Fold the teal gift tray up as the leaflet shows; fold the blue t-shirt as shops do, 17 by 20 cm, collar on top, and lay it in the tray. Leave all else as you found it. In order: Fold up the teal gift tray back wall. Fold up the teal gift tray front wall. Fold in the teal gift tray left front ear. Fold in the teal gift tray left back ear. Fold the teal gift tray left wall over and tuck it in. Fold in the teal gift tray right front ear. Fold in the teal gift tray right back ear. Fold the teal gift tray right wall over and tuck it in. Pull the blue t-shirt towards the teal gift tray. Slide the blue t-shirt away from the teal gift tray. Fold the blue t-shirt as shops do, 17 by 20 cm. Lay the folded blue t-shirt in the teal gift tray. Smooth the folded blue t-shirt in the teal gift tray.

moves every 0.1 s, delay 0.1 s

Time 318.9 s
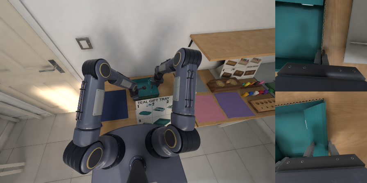C558 R544691379499600500599501515043e552570332 L503697350521598503515500401002e458574321 E492558

R499514498
R499513498500500501490
R500513498
R499512498500501502490
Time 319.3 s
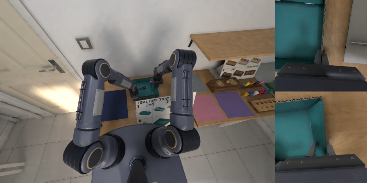C558 R545695379501600500599499515030e552573334 L503697350521598503515500401002e458574321 E492558

R500511498499501503500
R499510498499500504485
R502511499499500506500
R503511499499500507490
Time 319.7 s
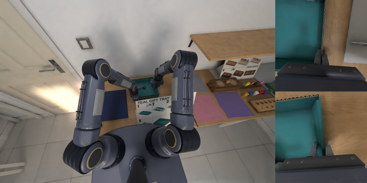C558 R546696380497600499599503515022e558574335 L503697350521598503515500401002e459574321 E492558

R503511499499501507490
R504511500499501507490
R504511500499501504490
hold
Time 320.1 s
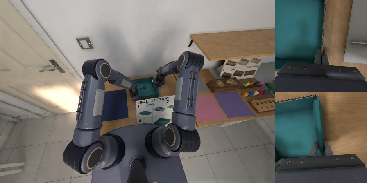C558 R547696380486599498598515515022e565577334 L503697350521598503515500401002e459574322 E492558

hold
hold
hold
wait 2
R500504499501501496514
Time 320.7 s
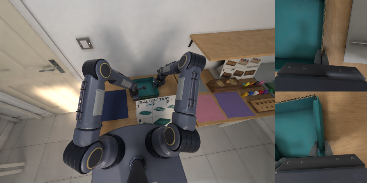C558 R547696380485599497598515515022e565577334 L503697350521598503515500401002e459574322 E492558

R496500498501501493510
R493497497502501491500
R495502498502500490495
R495506498502500490493
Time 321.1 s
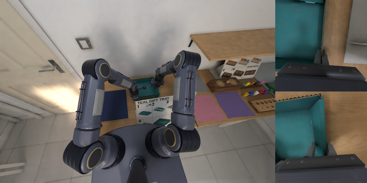C558 R545697379496600499599504514037e556574334 L503697350521598503515500401002e458574321 E492558

R496507499501500491490
R497506498501500495490
R498505498500500499490
R500505498500500500490
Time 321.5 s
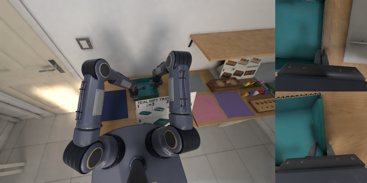C558 R546698379504600501599496515027e550575335 L503697350521598503515500401002e458574321 E492558

R501505498500500499490
R501505497499501502490
R501505498499501505490
R501505497498501508490
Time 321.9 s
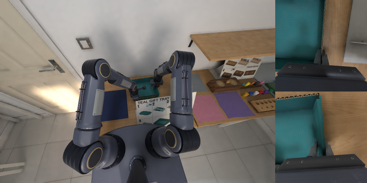C558 R546698379498600500599502515022e555575335 L503697350521598503515500401002e458574321 E492558

R501505497498501510490
R501505497498500511490
R500504497498500511490
R500504497499501507491
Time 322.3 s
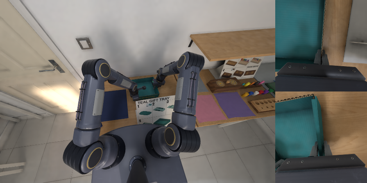C558 R547698379483599497597517515016e567578334 L503697350521598503515500401002e458574321 E492558

R499504497499501503492
R499504497500501502492
R499504497500501502492
hold
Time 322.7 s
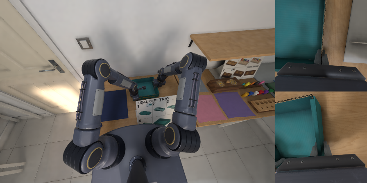C558 R547698379483599498597517514016e567578334 L503697350521598503515500401002e458574321 E492558

R499504497499500502500
R498502497500500498500
R498501497501500493500
R498500497501501490500
R498499497501501490500
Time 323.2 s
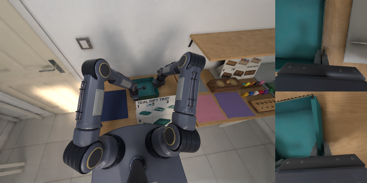C558 R547698379491600499599509515016e561576334 L503697349521598503515500401002e458574321 E492558

R499499497500500493500
R499499497500500495500
R499499498
R498499498500500498500
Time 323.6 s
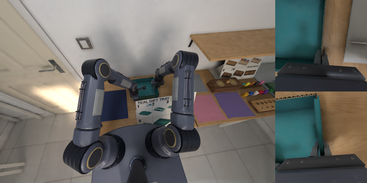C558 R547698379498600500599502515016e555575334 L503697349521598503515500401002e458574321 E492558

hold
hold
R499499498500500495500
R500499499501500491500
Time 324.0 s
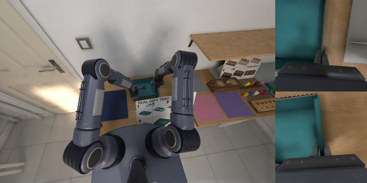C558 R547698379499600500599501515016e554574334 L503697349521598503515500401002e458574321 E492558

R501499498501500489500
R501500498501500488500
R501501498501501490500
R501501498500501492491
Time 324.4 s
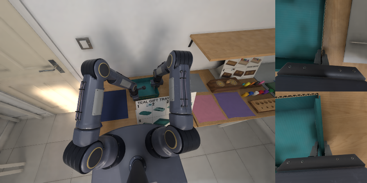C558 R547697379508600502599492515019e548574334 L503697350522598503515500401002e457574321 E492558

R501501498500500494490
R500501498500500495490
R500501498
R500501498500500494491
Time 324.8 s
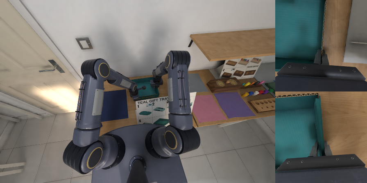C558 R548698379509600502599491515018e547574334 L503697349522598503515500401002e457574321 E492558

R499500498500500495491
R499500498500500495491
hold
R498501497500501496492
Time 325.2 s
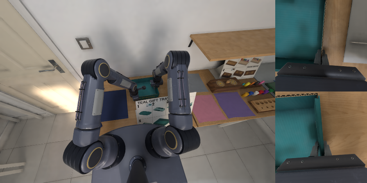C558 R548698379510599502598490515015e546574334 L503697349522598503515500401002e457574321 E492558

R497500497500501496493
R497500497500500496494
R497500498500500497494
R497500497500500497494
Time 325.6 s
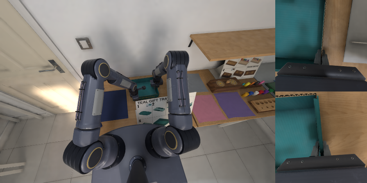C558 R548698379511599502598489515013e546574334 L503697349521598503515500401002e458574321 E492558

R497500497500500497515
R496499497499500500511
R495497497499501504513
R495486498499500506500
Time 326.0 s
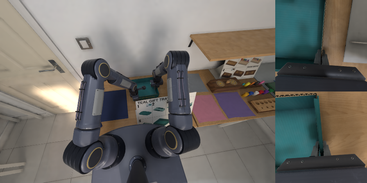C558 R548698379508600501599492515013e549574334 L503697349522598503515500401002e458574321 E492558

R497474499499500505500
R498464500499500504496
R498463500499500502484
R498474500
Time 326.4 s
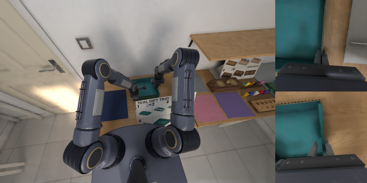C558 R547687379500600500599500515026e555566329 L503697350521598503515500401002e458574321 E492558

R498490499500500500474
R500500498
R500503498
R500503498
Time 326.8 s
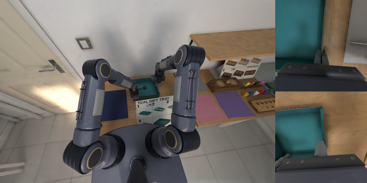C558 R546683379500600500599500515000e555565328 L503697349520598502514499401002e459574321 E492558

hold
hold
hold
R504501501
R507503502501501500500
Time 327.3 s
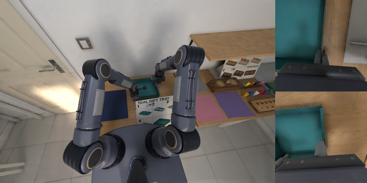C558 R547684379500600500599500515000e555565329 L504697349521598502514499401002e459574321 E492558

R506505502
R502506500
R500506499
R500507499
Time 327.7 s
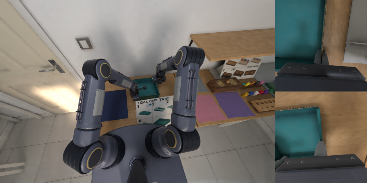C558 R548685380500600501599500514000e556566330 L504697350520598502514499401002e459574321 E492558

R500508499
hold
hold
R500506499500500500514 L500500499501500499514
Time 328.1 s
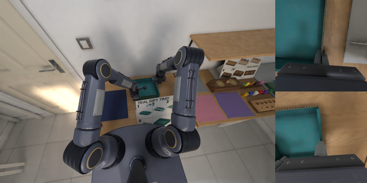C558 R548686380500600501599500514000e556567330 L504697350520598503514500401002e459574321 E492558

R500500499500500500507 L500500500500500499512
R500494498500500500509 L500499500500500499526
R500486498 L500498500
R499479498500500500514 L500494499501500499526
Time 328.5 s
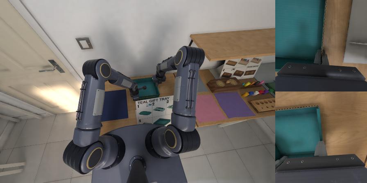C558 R548684379500600500599500514003e556565328 L504697350520598502514500401012e458574320 E492558

R496477497500504500500 L497480498
R493478495500508500516 L493466497500500500518
R492479494500510500500 L490459497
R491480494500511500507 L487460497
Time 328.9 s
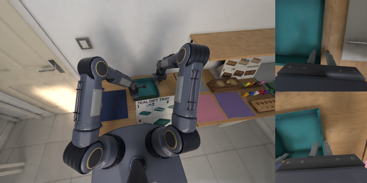C558 R547675378499600500600500507020e555559324 L502687349521598503514500401032e454565316 E492558

R489486492500514500500 L475471492499500502500
R488492490500516500506 L462483486499500505505
R487494489500517500500 L454488483499500507500
R487494488500517500507 L453489481499500507503
